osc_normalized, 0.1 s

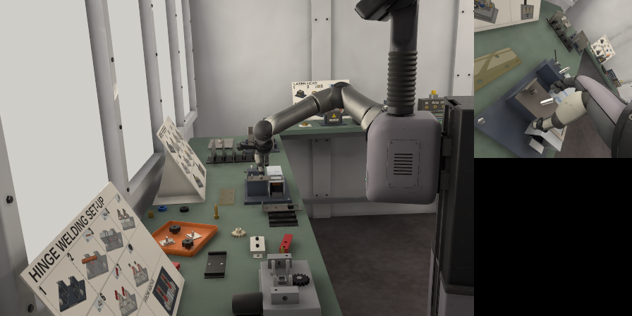R 498 -358 944, 0 1 -100, 25 -97 -1, 68, tips 12 -1 104, 20 79 105, 5 80 105, -9 34 55. Base. Camera 131 1129 1403, 28 -93 -25, -96 -28 -5

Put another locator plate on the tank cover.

[-0.037, 0.060, 0.087, -0.009, -0.010, 0.000, -0.68, 0.000, 0.000, 0.000, 0.000, 0.000, 0.000, 0.000, 0.000, 0.000, 0.000, 0.000, 0.000, 0.000, 0.000, 0.000]
